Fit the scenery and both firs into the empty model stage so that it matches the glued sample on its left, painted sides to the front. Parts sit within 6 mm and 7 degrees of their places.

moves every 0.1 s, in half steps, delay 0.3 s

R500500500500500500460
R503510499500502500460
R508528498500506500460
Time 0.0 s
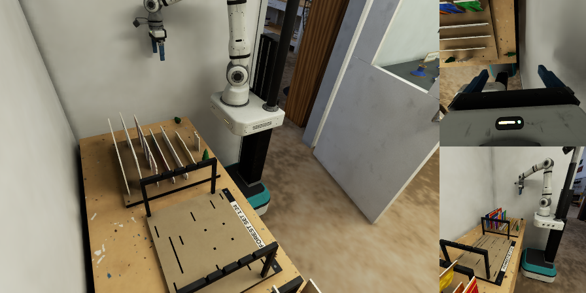C539 R427607558499600499451500587110e515522553

R516550495501516498460
R520566493501526498465
R518570492504534497500
R517568493504538497500
R514562496504540497500
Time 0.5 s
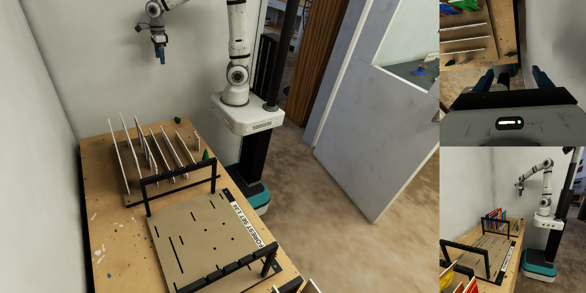C539 R429614557500600500458500591080e515522553

R514558499501538498500
R513556498501538498500
R513554498502538496500
R513552498504538497500
R514552499504538497500
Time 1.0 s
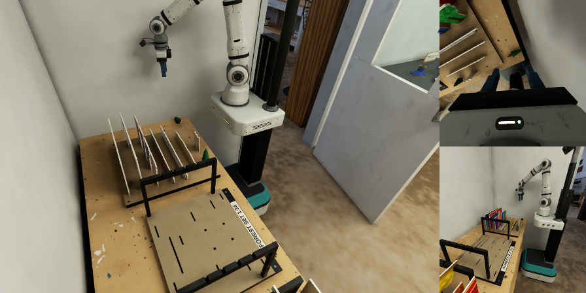C539 R433631556502600501490499599058e510523552

R514550499503538499500
R514550499501538498500
R512552499502538496500
R511554501502538496500
R509554500504538497500
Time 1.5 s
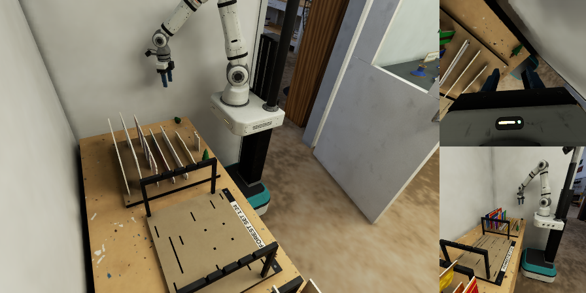C539 R436644556505600503524496597058e502525552

R511552501503538499500
R512554502501538498500
R510554503502538496500
R508556502502538496500
R509556500504538497500
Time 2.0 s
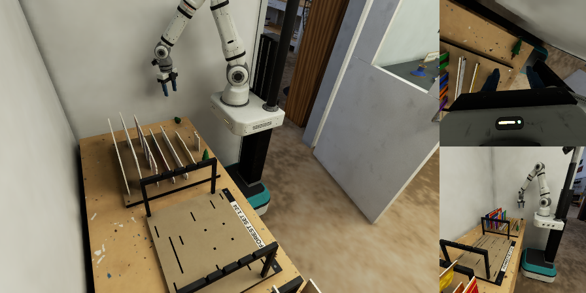C539 R439658556508600503554493584058e492528553

R510562503503538499500
R509568505503538499500
R510572507501536498500
R511572508502530496500
R511560508501520498500
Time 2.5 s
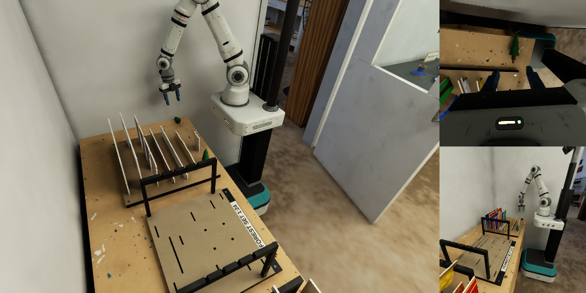C539 R441673556511599501579490561058e480534554

R509542505502510501500
R505522503
hold
R500502500
hold
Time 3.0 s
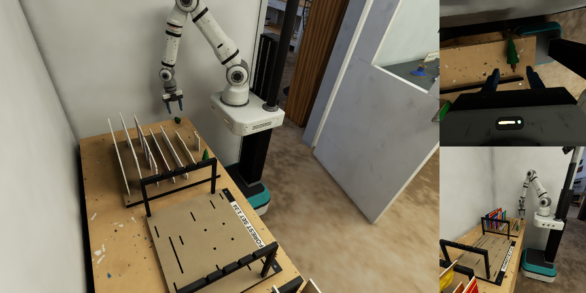C539 R444688558513599500589488544058e466543556

R500500500
R500504500
R502522501
R507544499
R510560499
R511564497
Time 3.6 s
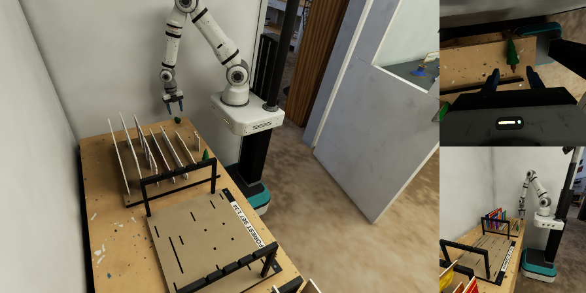C539 R444689558513599500589489544058e465544556

R508554498
R506538497
R504518497
hold
R502500501
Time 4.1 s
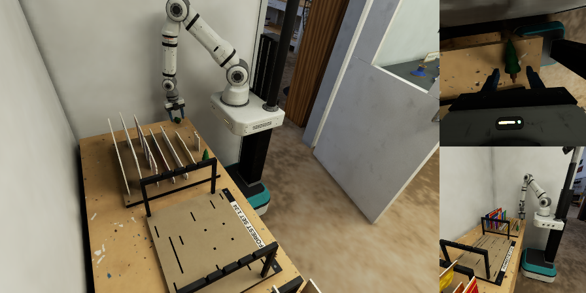C539 R446702558513599500589488544058e454554557

R502500501500500500460
R500500500500500500460
R500500500500500500460
R500500500500500500460
R500500500500500500460
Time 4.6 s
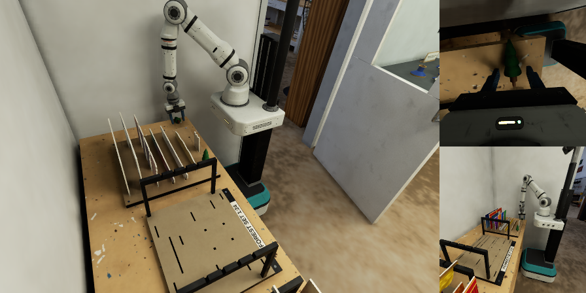C539 R446705557513599500589489544058e452556557

R500498500500500500462
hold
hold
R500496500
R500482500
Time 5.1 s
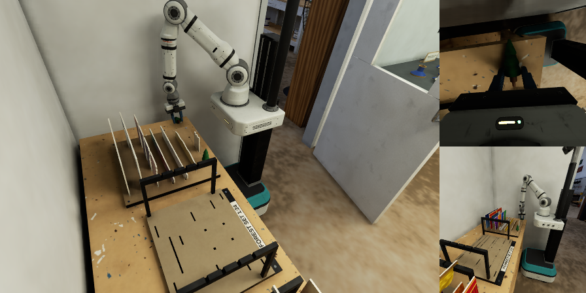C539 R446705557513599500589489544037e452556557

R499462497
R497434496500494500500
R496414495498486499500
R497404494497476501500
R499404490497466501500
R498410487499462502500
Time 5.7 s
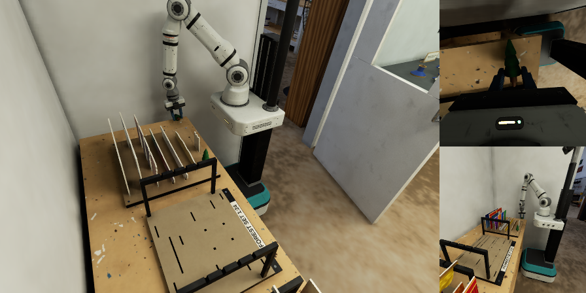C539 R446697557512599500588489545037e458550556

R500416484498460504500
R501424482496460503500
R502430479496460503500
R500436475497460501500
R500440470497460501500
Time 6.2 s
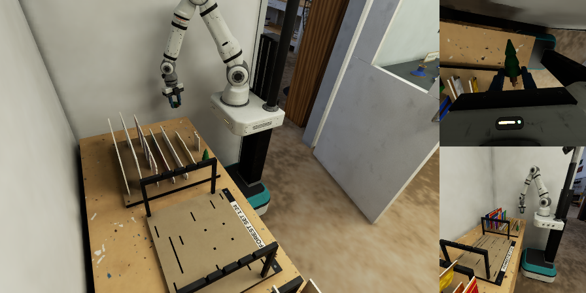C539 R445674554510599502572491569037e480534553

R500442466496460503500
R501444464496462503500
R502446462496462503500
R502450458497460501500
R502452454498460504500
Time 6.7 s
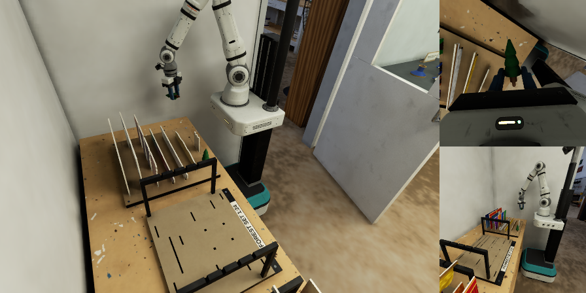C539 R446657547507600503544495590037e496526550

R503452452498460504500
R503454452496462503500
R504456450497462501500
R503458443496460503500
R505458437496460503500
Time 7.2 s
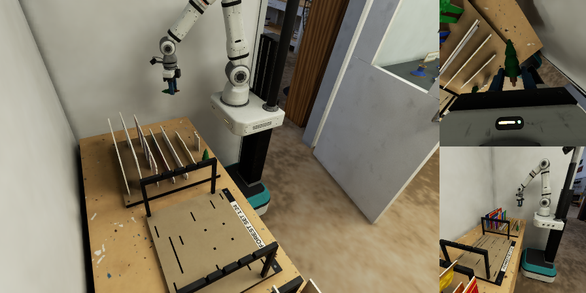C539 R446644536503600503510497599037e509523548

R506460430496460503500
R508464427496462503500
R506468421496462503500
R507472424497466501500
R505480439497474501500
